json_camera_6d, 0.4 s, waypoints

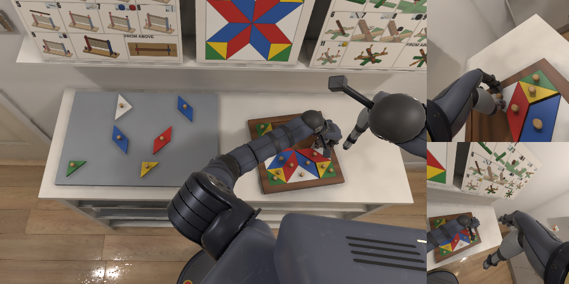R 322 -35 676, -3 41 91, 65 -69 33, 96, tips 15 -12 123, 21 106 124, 4 106 125, -13 107 122, -28 104 102. L 398 11 1129, -3 42 91, -97 22 -13, 22, tips 15 -28 124, 23 -64 125, 6 -66 126, -10 -41 64, -21 -39 58. Base. Camera 1057, 3 -41 -91
{"right": {"position": [0.322, -0.035, 0.676], "rotation": [-0.761, -0.599, 0.250, 0.648, -0.685, 0.332], "gripper": 0.096, "thumb": [0.015, -0.012, 0.123], "index": [0.021, 0.106, 0.124], "middle": [0.004, 0.106, 0.125], "ring": [-0.013, 0.107, 0.122], "little": [-0.028, 0.104, 0.102]}, "left": {"position": [0.398, 0.011, 1.129], "rotation": [0.252, 0.881, -0.399, -0.967, 0.218, -0.128], "gripper": 0.022, "thumb": [0.015, -0.028, 0.124], "index": [0.023, -0.064, 0.125], "middle": [0.006, -0.066, 0.126], "ring": [-0.010, -0.041, 0.064], "little": [-0.021, -0.039, 0.058]}, "base": [0.000, 0.000, 0.000]}

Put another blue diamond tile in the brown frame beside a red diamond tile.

{"right": {"position": [0.322, -0.035, 0.676], "rotation": [-0.761, -0.599, 0.250, 0.648, -0.685, 0.332], "gripper": 0.096, "thumb": [0.015, -0.012, 0.123], "index": [0.021, 0.106, 0.124], "middle": [0.004, 0.106, 0.125], "ring": [-0.013, 0.107, 0.122], "little": [-0.028, 0.104, 0.102]}, "left": {"position": [0.398, 0.007, 1.121], "rotation": [0.252, 0.881, -0.399, -0.967, 0.218, -0.128], "gripper": 0.023, "thumb": [0.015, -0.027, 0.124], "index": [0.023, -0.065, 0.125], "middle": [0.006, -0.066, 0.125], "ring": [-0.010, -0.040, 0.066], "little": [-0.021, -0.039, 0.059]}, "base": [0.000, 0.000, 0.000]}
